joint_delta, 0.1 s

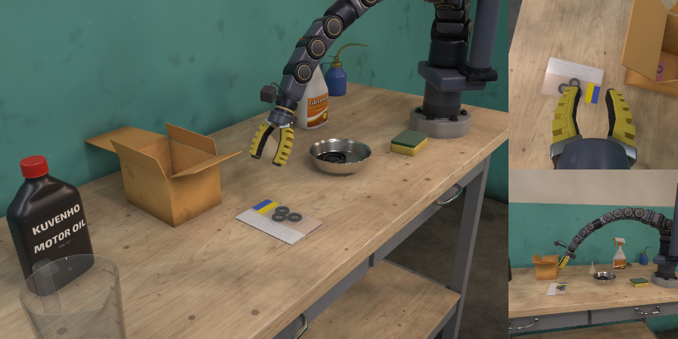R joints -59 23 17 12 3 10 148, 507 408 129, 39 41 -83, 79 -61 7, 38. Camera 542 1312 536, -1 -90 -44, -100 3 -4

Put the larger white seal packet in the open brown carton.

R501521487495621495414498
